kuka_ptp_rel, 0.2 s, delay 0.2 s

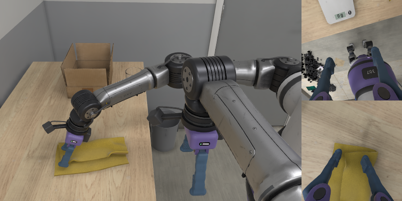R joints 87 16 -96 46 -100 62 -151, 743 -185 916, 41 1 -91, 8 -100 2, 54. L joints 116 25 -89 102 -65 96 -101, 405 71 1129, 0 0 -100, 0 -100 0, 100. Torso joints 224. Camera 528 441 1543, -7 -83 -56, -100 6 3

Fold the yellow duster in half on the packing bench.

R: PTP_REL {A1 -0.18, A2 0.29, A3 0.02, A4 -0.04, A5 0.05, A6 -0.18, A7 -0.31}
R: GRIP(43.0)
